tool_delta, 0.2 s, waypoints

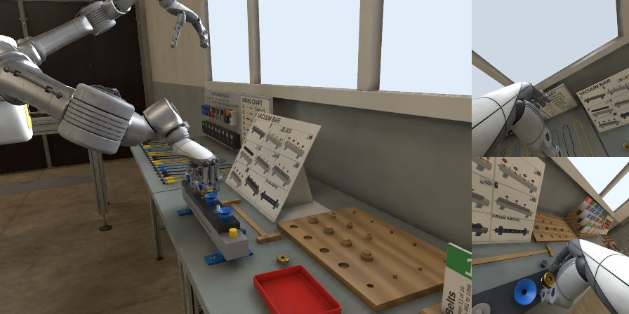R -98 318 917, 1 100 1, 88 0 -48, 21, tips 14 25 134, 16 78 136, 7 47 74, -11 45 65. L -159 -91 1338, 0 100 0, -84 0 -54, 104, tips 9 10 133, 25 -112 135, 6 -113 135, -11 -113 131. Camera 415, -1 24 97, 100 5 0

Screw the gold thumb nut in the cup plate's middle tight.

R500499500500499494499t500500500i501500500m500500506r500499505 L500500500
